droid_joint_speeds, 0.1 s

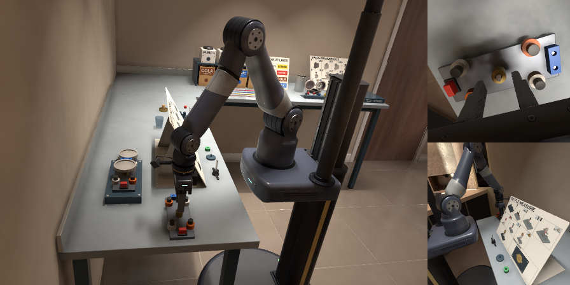R joints -25 46 99 0 35 24, 433 171 59, 1 0 -100, 0 -100 0, 40. Torso joints 593. Base. Camera 554 989 676, -22 -88 -43, -98 19 11

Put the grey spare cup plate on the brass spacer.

[-0.02, -0.02, 0.00, 0.00, 0.02, 0.02, 0.64, 0.000, 0.000, 0.000, 0.00]
